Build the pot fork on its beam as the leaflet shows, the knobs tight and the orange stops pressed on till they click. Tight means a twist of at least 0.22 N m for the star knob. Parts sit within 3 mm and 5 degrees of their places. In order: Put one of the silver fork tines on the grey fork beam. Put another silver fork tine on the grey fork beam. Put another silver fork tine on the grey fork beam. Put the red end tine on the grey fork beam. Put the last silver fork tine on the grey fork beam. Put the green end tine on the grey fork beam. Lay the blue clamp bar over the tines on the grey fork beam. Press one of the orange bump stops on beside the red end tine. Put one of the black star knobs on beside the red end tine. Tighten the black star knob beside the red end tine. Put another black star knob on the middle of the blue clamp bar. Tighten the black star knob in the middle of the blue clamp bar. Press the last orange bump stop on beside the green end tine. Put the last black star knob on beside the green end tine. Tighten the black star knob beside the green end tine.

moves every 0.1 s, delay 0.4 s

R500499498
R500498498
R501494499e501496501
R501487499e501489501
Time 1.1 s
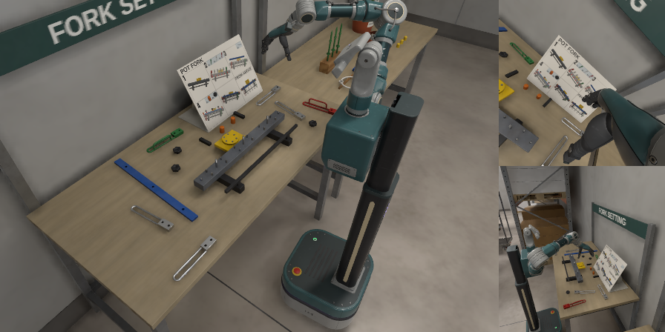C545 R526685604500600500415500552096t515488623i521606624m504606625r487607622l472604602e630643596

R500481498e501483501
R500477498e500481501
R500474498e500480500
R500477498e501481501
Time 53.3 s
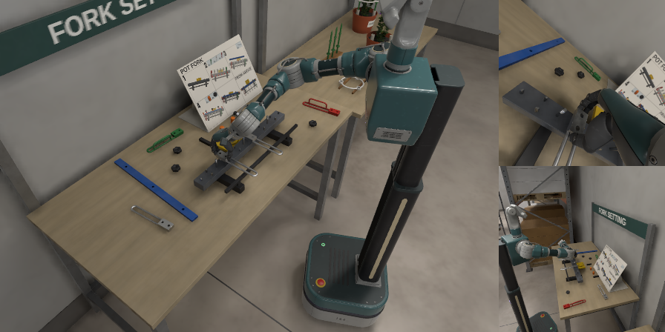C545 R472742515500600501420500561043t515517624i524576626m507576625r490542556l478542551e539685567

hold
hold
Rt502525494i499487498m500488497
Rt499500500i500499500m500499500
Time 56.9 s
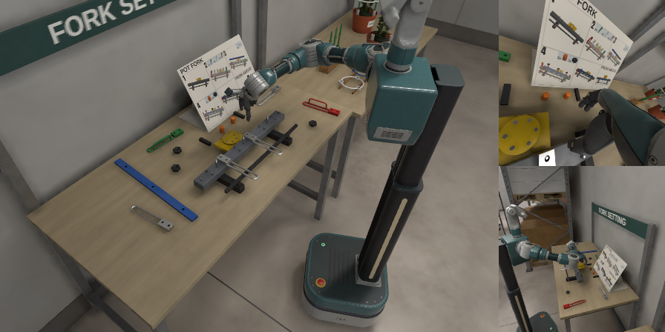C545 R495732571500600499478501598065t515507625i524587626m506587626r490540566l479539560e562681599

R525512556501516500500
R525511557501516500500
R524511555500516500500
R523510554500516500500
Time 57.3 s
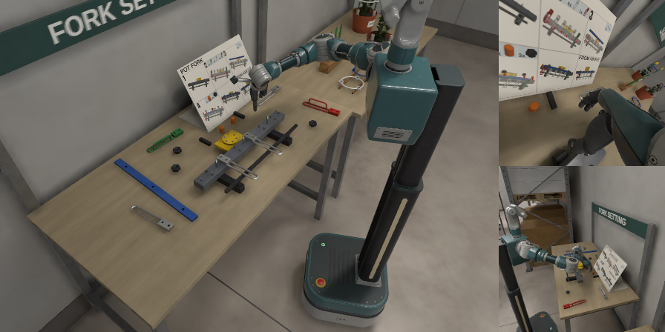C545 R505737595500600499502501600065t515507625i524587626m506587626r490540566l479539560e576680609

R523511554501516500500
R523510555501516500500e512495505
R523510555500516500500e509496503
R523509553501515500500e504497502
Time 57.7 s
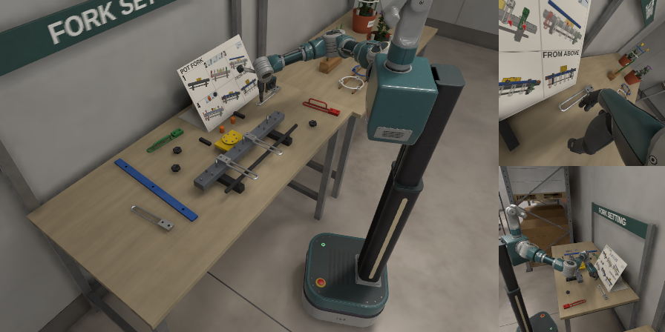C545 R515743619500600499525501597065t515507625i524587626m506587626r490540566l479539560e587679614

R524510550501514500500
R519507542501512500500
R514505530500509500500
R508503517501505500500
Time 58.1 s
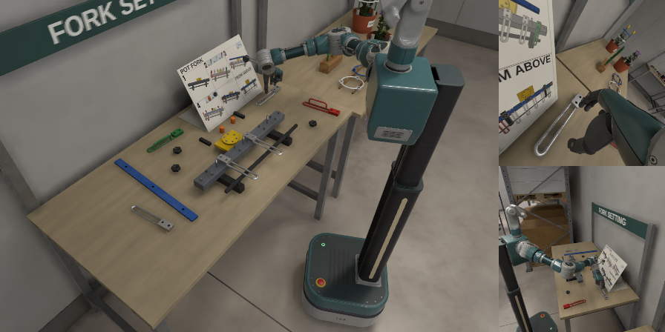C545 R526748646500600499550500587065t515507625i524587626m506587626r490540566l479539560e593677616

R504500507501502500500
hold
hold
hold
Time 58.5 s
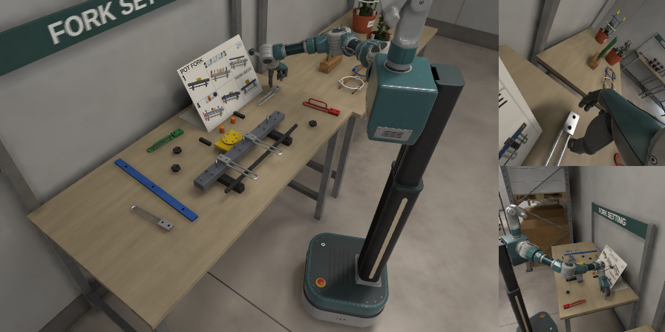C545 R532751660500600499561501580065t515507625i524587626m506587626r490540566l479539560e593677616

hold
R501508497
R502516496501499501500
R502519497
R501516498
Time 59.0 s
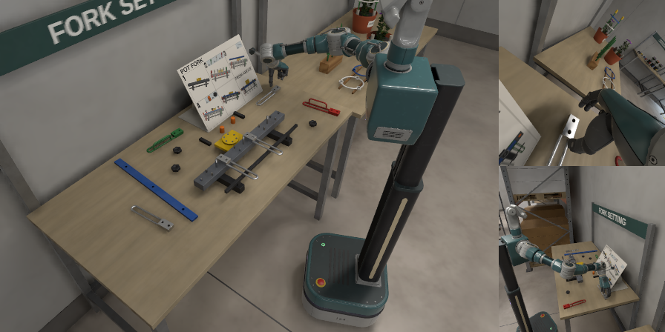C545 R532751661500600500561500579065t515507625i524587626m506587626r490540566l479539560e593677616

R500514498
R501511498
hold
hold
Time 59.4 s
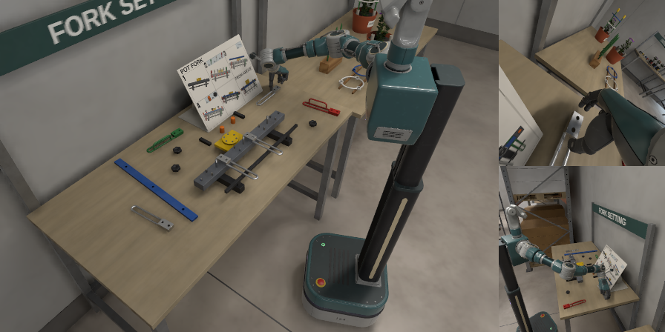C545 R533757660500600500561500580065t515507625i524587626m506587626r490540566l479539560e593680615

R501499499
Rt500504500i500497500m500495500
hold
Rt500504500i500497500m500495500
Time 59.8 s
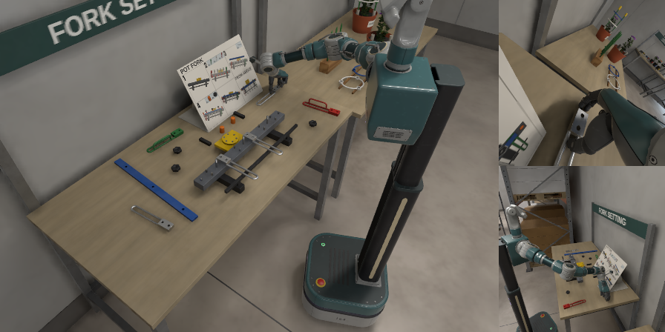C545 R532761660500600500561500580065t515507625i524587626m506587626r490540566l479539560e591682614

Rt500504500i500496500m500494500
Rt500504500m500494500
Rt500504500i500496500m500494500
Rt500504500i500495500m500499500
Rt500504500i500494500
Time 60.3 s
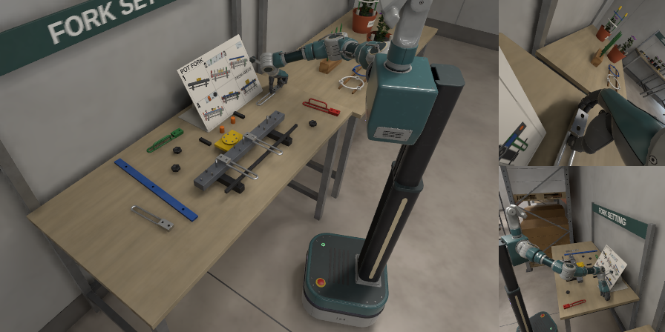C545 R532761660500600500561500580057t515511625i524583626m506582626r490540566l479539560e591682614

Rt500499499i500494499
Rt500501499i500498499m500498499
Rt501519497i499491498m500490497r500500499l500500499
Rt503537490i498484496m500482494r500500497l500500497
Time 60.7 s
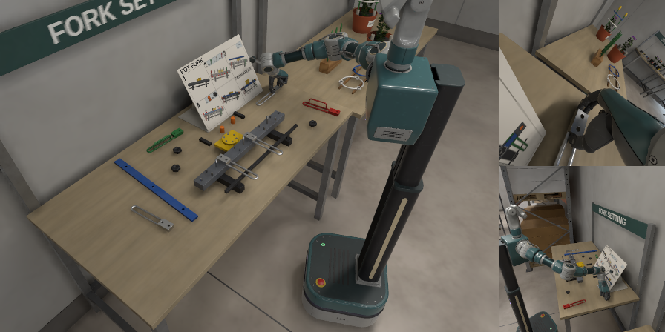C545 R532761660500600500561500580048t515514625i524578626m506578626r490540566l479539560e591682614

Rt504547483i498477494m500478492l501500497
Rt504545484m499478492r500500497
Rt504545483i497475493m499476491r500500497l501501497
Rt505545483i497476494
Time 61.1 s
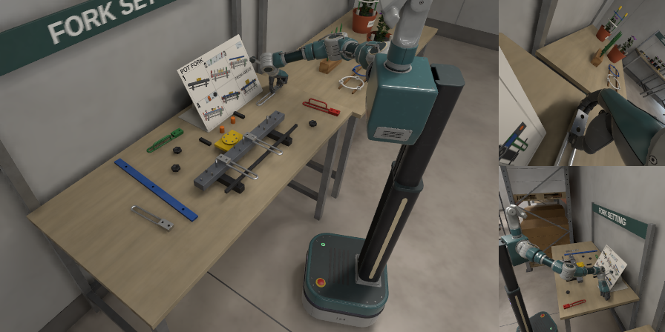C545 R532761660500600500561500580045t515515624i524576625m506576625r490540565l479539559e591682614

Rr500500497l500500498
R500498498r500500497l500500498
hold
hold
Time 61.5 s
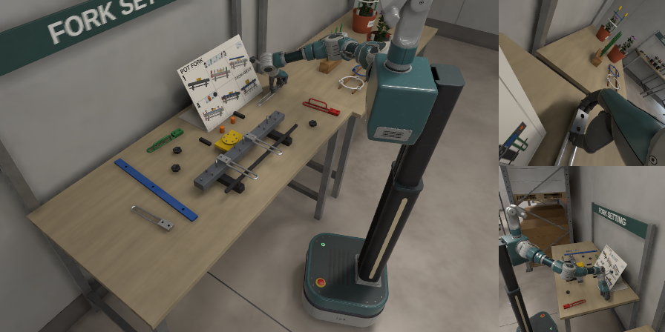C545 R532761660500600500561500580043t515517624i524575625m506576625r490540561l479539555e591682614

Rr500501498l500501498
hold
R501497499
R501491499r499501499l500501499
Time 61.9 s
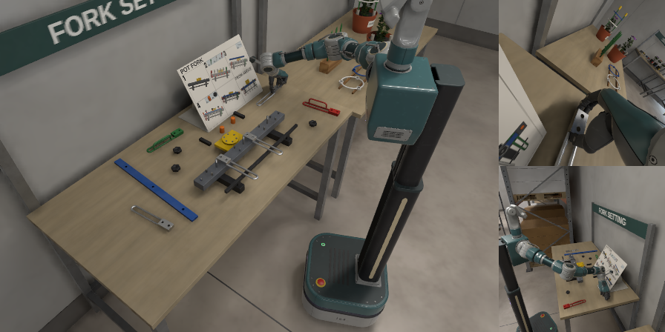C545 R532761660500600500561500580043t515517624i524575625m507575625r490540558l479540552e591682614

R501484499
R501479498
R502478498m499477492r500502499
R501485498
R501494499
hold
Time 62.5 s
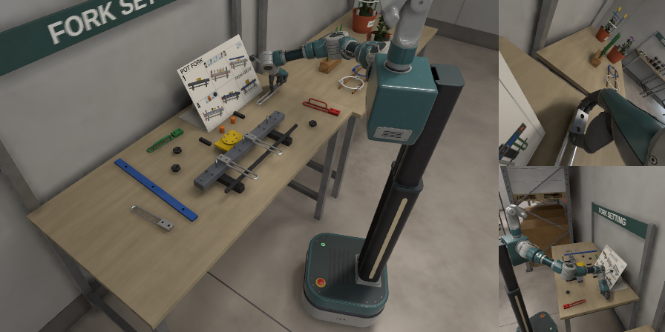C545 R532758660500600501560500580043t515517624i524575625m507575625r490542556l478541551e592681615

R501499499
R501497498500499500500
R501488496500496500500t506546482
R500478492500491500500
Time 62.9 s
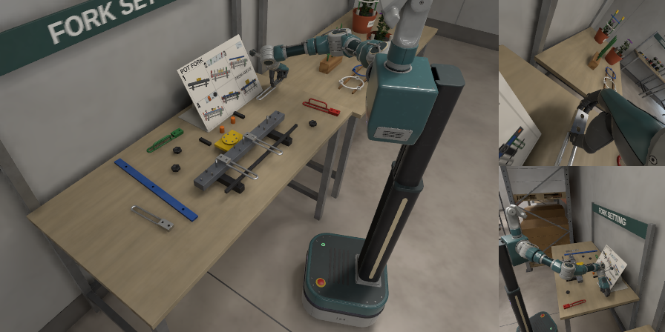C545 R532752660500600501561500580043t515517624i524575625m507575625r490543556l478541551e594678616

R496470480499484500500
R493468466499479500500
R491471453500477501500e516483506
R489476445500477500500
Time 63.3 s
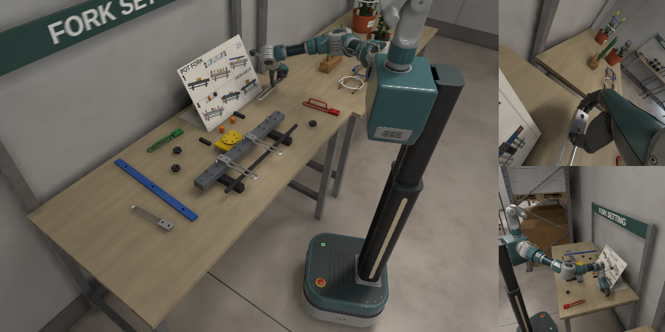C545 R532751660500600501559500581043t515517624i524575625m507575625r490543556l478541551e595677616

R487482440499478500500
R486486439499478500500
R487488439499478500500
R487488440499479500500
